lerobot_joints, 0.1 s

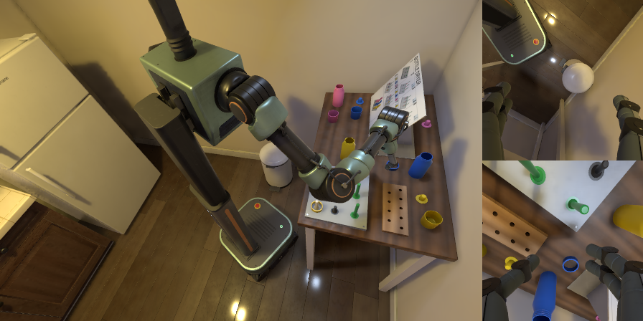R joints 1 45 95 43 -89 -64, 442 -475 152, 9 -3 -100, 39 92 1, 59, tips 0 -39 145, 12 38 147, -12 37 146. L joints -12 6 119 7 -107 -117, 346 257 123, 0 0 -100, 50 87 0, 126, tips 0 75 145, 12 -74 147, -12 -74 147. Torso joints 911. Base. Camera -219 -645 994, 28 57 -77, 72 -66 -23
{"right_j1.pos": 0.8, "right_j2.pos": 45.1, "right_j3.pos": 94.6, "right_j4.pos": 43.4, "right_j5.pos": -89.2, "right_j6.pos": -64.1, "right_grip.pos": 47, "right_thumb_x.pos": 0.0, "right_thumb_y.pos": -38.5, "right_thumb_z.pos": 145.3, "right_index_x.pos": 11.5, "right_index_y.pos": 37.5, "right_index_z.pos": 146.6, "right_middle_x.pos": -11.5, "right_middle_y.pos": 37.2, "right_middle_z.pos": 146.3, "left_j1.pos": -11.6, "left_j2.pos": 6.3, "left_j3.pos": 119.0, "left_j4.pos": 6.7, "left_j5.pos": -107.3, "left_j6.pos": -116.6, "left_grip.pos": 100, "left_thumb_x.pos": 0.0, "left_thumb_y.pos": 75.1, "left_thumb_z.pos": 145.5, "left_index_x.pos": 11.5, "left_index_y.pos": -74.0, "left_index_z.pos": 146.6, "left_middle_x.pos": -11.5, "left_middle_y.pos": -74.1, "left_middle_z.pos": 146.5, "t1.pos": 911.1, "forward.pos": 0.0, "left.pos": 0.0, "turn_left.pos": 0.0}

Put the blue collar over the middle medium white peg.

{"right_j1.pos": 7.6, "right_j2.pos": 39.9, "right_j3.pos": 84.0, "right_j4.pos": 37.9, "right_j5.pos": -87.2, "right_j6.pos": -72.5, "right_grip.pos": 47, "right_thumb_x.pos": 0.0, "right_thumb_y.pos": -38.4, "right_thumb_z.pos": 145.3, "right_index_x.pos": 11.5, "right_index_y.pos": 37.8, "right_index_z.pos": 146.5, "right_middle_x.pos": -11.5, "right_middle_y.pos": 37.5, "right_middle_z.pos": 146.3, "left_j1.pos": -11.6, "left_j2.pos": 6.4, "left_j3.pos": 118.9, "left_j4.pos": 6.8, "left_j5.pos": -107.3, "left_j6.pos": -116.6, "left_grip.pos": 100, "left_thumb_x.pos": 0.0, "left_thumb_y.pos": 75.2, "left_thumb_z.pos": 145.4, "left_index_x.pos": 11.5, "left_index_y.pos": -73.9, "left_index_z.pos": 146.6, "left_middle_x.pos": -11.5, "left_middle_y.pos": -74.1, "left_middle_z.pos": 146.5, "t1.pos": 911.1, "forward.pos": 0.1, "left.pos": 0.0, "turn_left.pos": 0.0}
